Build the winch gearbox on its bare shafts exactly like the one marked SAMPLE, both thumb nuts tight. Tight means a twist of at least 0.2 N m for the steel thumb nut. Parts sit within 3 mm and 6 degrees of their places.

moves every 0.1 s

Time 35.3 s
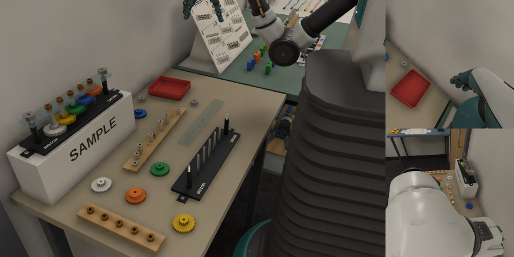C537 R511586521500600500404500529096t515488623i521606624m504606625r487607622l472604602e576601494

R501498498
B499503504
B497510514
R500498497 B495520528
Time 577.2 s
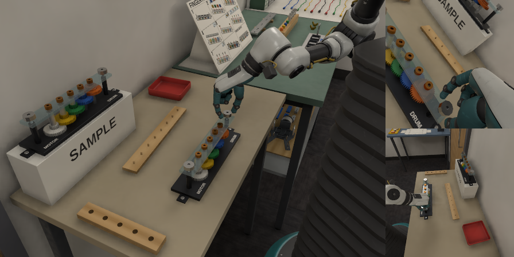C537 R526630446500600500400500503010t499528625i531562626m507544573r490540566l479540560e621590484

Rt501510500i500491499
Rt507511499i494490497
Rt508510499i493490497
Rt509505500i495494498
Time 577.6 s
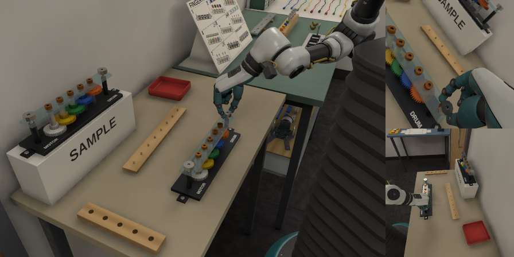C537 R526630446500600500400500503001t501534625i528557625m507544573r490540566l479540560e621590484

Ri495494498
Rt510504499i495494497
Rt511505498i494495497
Rt512506498i494494497
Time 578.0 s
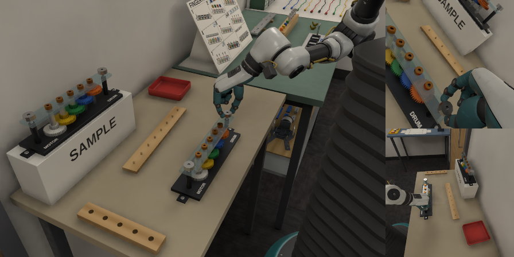C537 R526630446500600500400500503006t505530625i525560626m507544573r490540566l479540560e621589484

Rt512507498i493494497
Rt512508497i494493497
Ri495492497
Rt508510497
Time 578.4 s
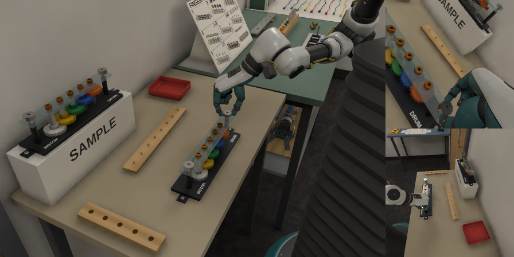C537 R526630446500600501400500503011t513528624i517563625m507544573r490540566l479540560e621589484

Rt503498500i498502500
Rt502495500i499505500
Rt499495500i500505500
Rt493498500i506502500
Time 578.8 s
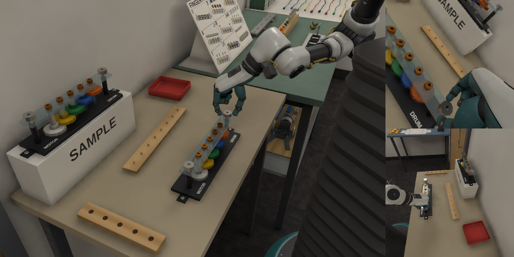C537 R526630446500600500400500503017t516523624i515567625m507544573r490540566l479540560e621590484

Rt486503500i513498500
Rt484507500i516493500
Rt488509500i511492500
Rt497509500i503491499
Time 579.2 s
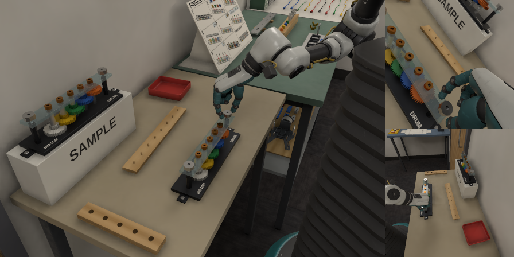C537 R526630446500600500400500503007t498530625i532561626m507544573r490540566l479540560e621589484

Rt505510499i496490498
Rt509510499i493489497
Rt509505500i495493498
Ri495494498
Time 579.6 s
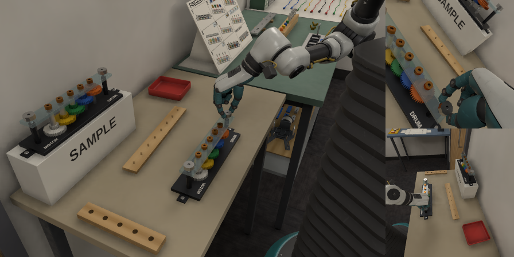C537 R526630446500600500400500503001t502534624i529556625m507544573r490540566l479540560e621589484

Rt509504500i495495498
Rt510505499i494495498
Rt511505498i493495497
Rt512506498i493494497
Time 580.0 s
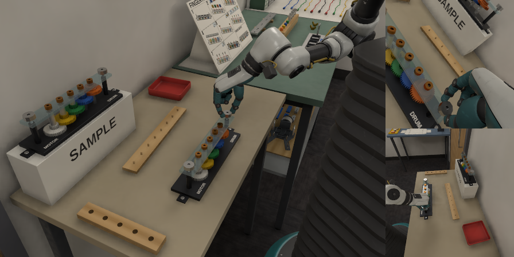C537 R526630446500600500400500503007t506530625i523560626m507544573r490540566l479540560e621589484

Rt512507498i493493497
R500499499t511509497i495492497
Rt509510497
Rt504499500i498502500
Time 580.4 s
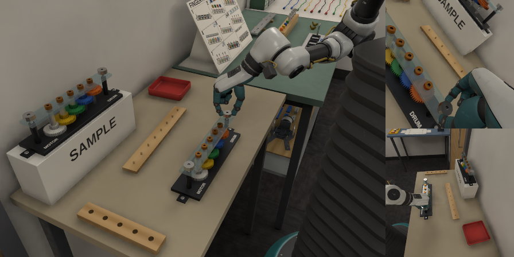C537 R526630446500600500400500503011t514527625i516563626m507544573r490540566l479540560e621589484

Rt503496500i499505500
Rt501495500i499505500
Rt496497500i504503500
Rt488501500i510499500
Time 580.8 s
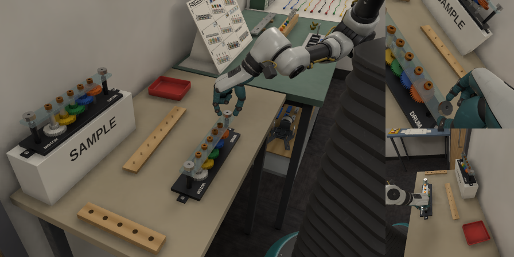C537 R526630446500600500400500503018t514523625i517567626m507544573r490540566l479540560e621589484

Rt484506500i515495500
Rt485508500i513492500
Rt494509499i507492499
Rt503510499i499490498
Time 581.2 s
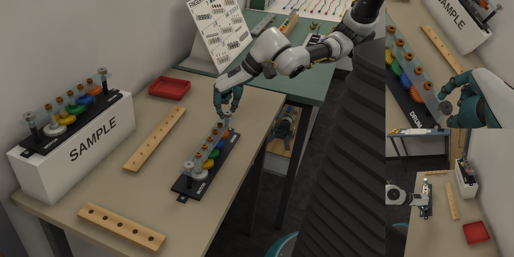C537 R526630446500600500400500503005t498531625i532559625m507544573r490540566l479540560e621589484

Rt509511499i494489498
Rt509506500i494492498
Rt508505500i495494498
Rt509504500i495495498
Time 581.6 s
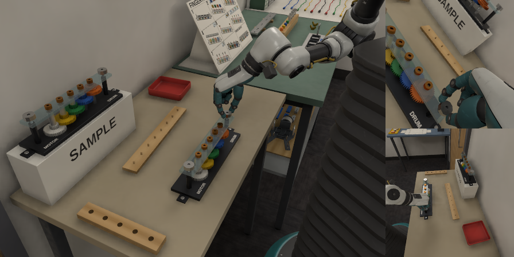C537 R526630446500600500400500503002t502533625i528557625m507544573r490540566l479540560e621589484

Rt509505499i494495497
Rt510505498i493495497
Rt511506498i493495497
Rt511507497i493494497
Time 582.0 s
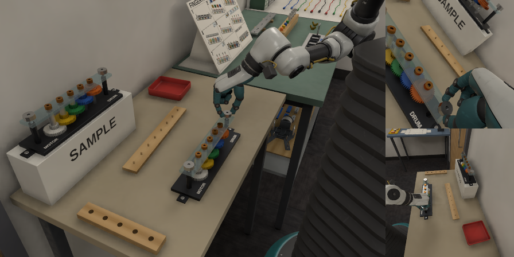C537 R526630446500600500400500503008t508529625i522561625m507544573r490540566l479540560e621589484

Rt511508497i494492497
Rt509509498
Rt505499500i498501500
Rt503497500i499504500
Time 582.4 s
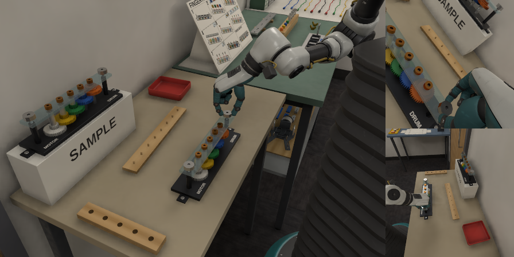C537 R526630446500600500400500503012t515527625i515563625m507544573r490540566l479540560e621589484

Rt502495500i499505500
Rt498496500i501504500
Rt491499500i508501500
Rt485504500i514497500
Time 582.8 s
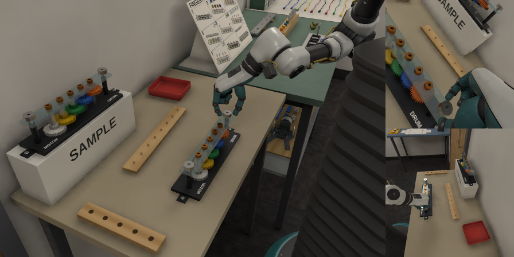C537 R526630446500600500400500503017t511523625i520567625m507544573r490540566l479540560e621589484

Rt484508500i515493500
Rt490509500i509492500
Rt499509499i501491499
Rt506510499i495490498
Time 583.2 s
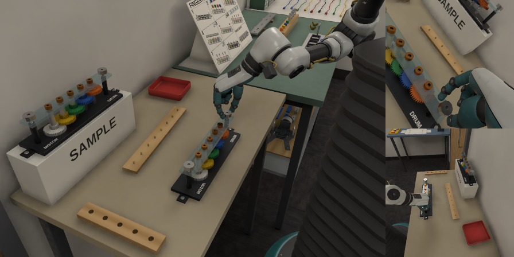C537 R526630446500600500400500503005t499532625i531559625m507544573r490540566l479540560e621589484

Rt509510499i494490497
Rt509505500i495493498
Ri495494498
Rt509505499i494494498
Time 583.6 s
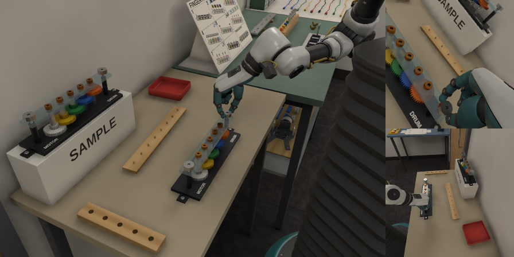C537 R526630446500600500400500503002t502533624i528558626m507544573r490540566l479540560e621589484

Rt510505499i494494497
Rt511505498i493494497
Rt512506498i493494497
Rt513507498i494493497
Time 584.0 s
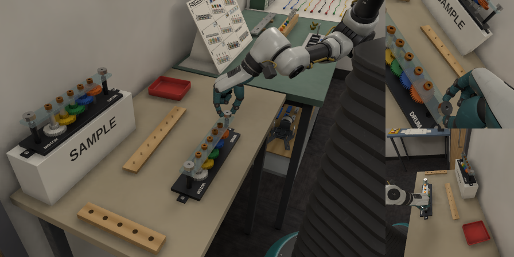C537 R526630446500600500400500503009t508529624i520562626m507544573r490540566l479540560e621589484

Rt511509498i495492497
Rt509510497
R500499498t504498500i498502500
Rt502495500i499505500
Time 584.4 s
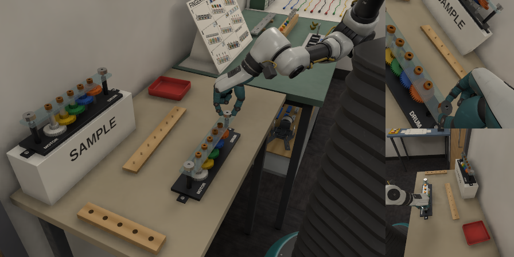C537 R526630446500600501400500503012t515527624i515564626m507544573r490540566l479540560e621589484

Rt500495500i500505500
Rt494497500i505503500
Rt487501500i512498500
Rt483506500i515494500
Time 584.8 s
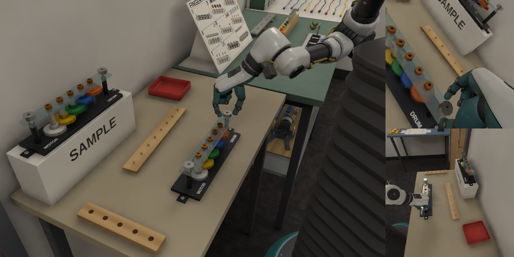C537 R526630446500600500400500503016t507523625i523566626m507544573r490540566l479540560e621590484

Rt487509500i512491500
Rt496510499i505492499
Rt504511499i497490498
Rt509511499i494490497
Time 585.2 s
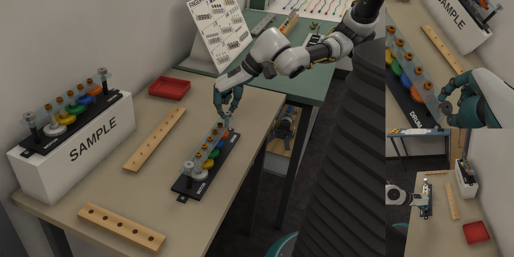C537 R526630446500600500400500503001t500534624i530556625m507544573r490540566l479540560e621589484

Rt509505500
Ri495494498
Rt509504499i495495498
Rt510504499i494495498
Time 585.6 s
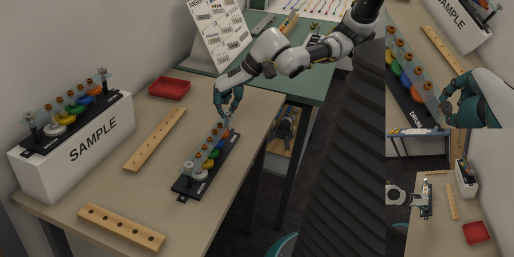C537 R526630446500600500400500503003t503532624i527558625m507544573r490540566l479540560e621589484

Rt511505498i493495497
Rt512506498i493494497
Rt512507498i493494497
Rt511508498i494492498
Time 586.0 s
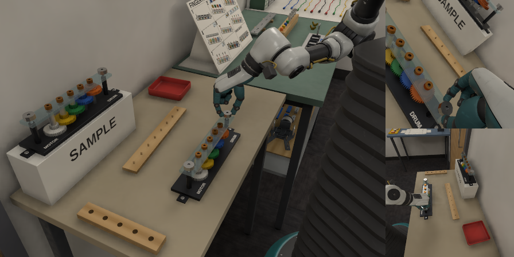C537 R526630446500600500400500503010t510528624i519562625m507544573r490540566l479540560e621589484

Rt510510498
Rt505499500i498501500
Rt503497500i499504500
Rt502495500i499505500
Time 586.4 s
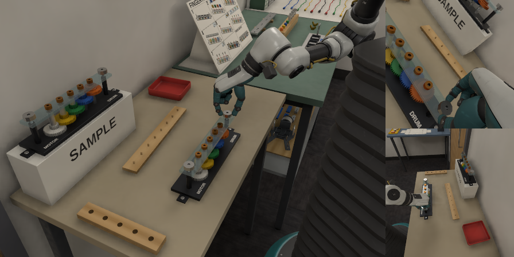C537 R526630446500600500400500503014t515525625i515565626m507544573r490540566l479540560e621589484

Rt498497500i503503500
Rt490500500i509500500
Rt484505500i514495500
Rt484508499i514493499
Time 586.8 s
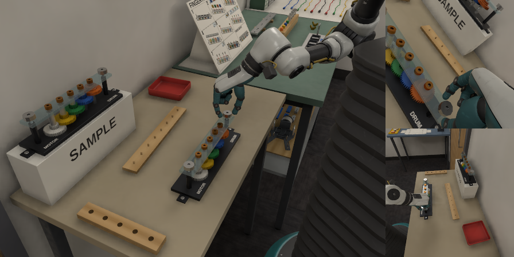C537 R526630446500600500400500503014t504525625i526565626m507544573r490540566l479540560e621590484

Rt492509499i508492499
Rt501510500i501491499
Rt507510500i495490498
Rt508509499i493490497
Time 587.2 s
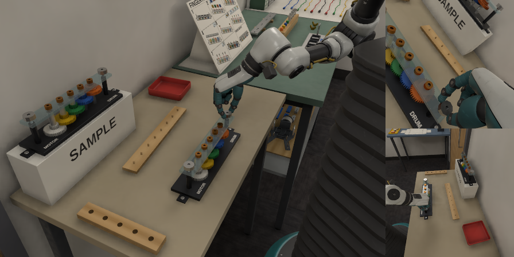C537 R526630446500600500400500503001t501534625i529556625m507544573r490540566l479540560e621589484

Rt509505500i495494498
Ri495495498
Rt510504499i495495497
Rt511505498i494495497
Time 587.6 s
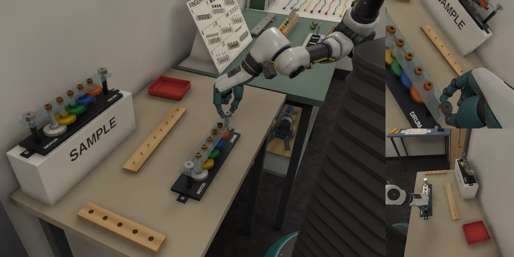C537 R526630446500600500400500503004t504532625i526558625m507544573r490540566l479540560e621589484

Rt511505498i493495497
Rt511506498i493494498
Rt511508498i494493498
Rt510509498
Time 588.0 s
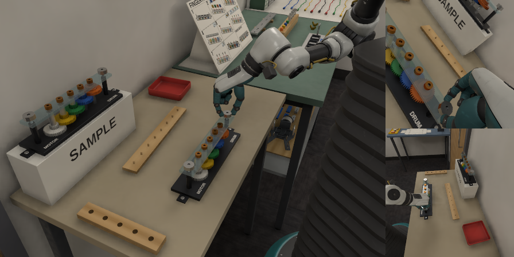C537 R526630446500600500400500503010t512528625i518562626m507544573r490540566l479540560e621589484

Ri498491497
Rt504497500i498503500
Rt502495500i498505500
Rt499495500i500505500
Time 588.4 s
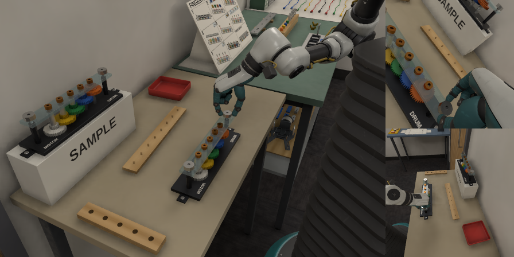C537 R526630446500600500400500503015t516525625i515566626m507544573r490540566l479540560e621589484

Rt493498500i507502500
Rt486502500i513498500
Rt484507500i516493500
Rt488509499i510492499
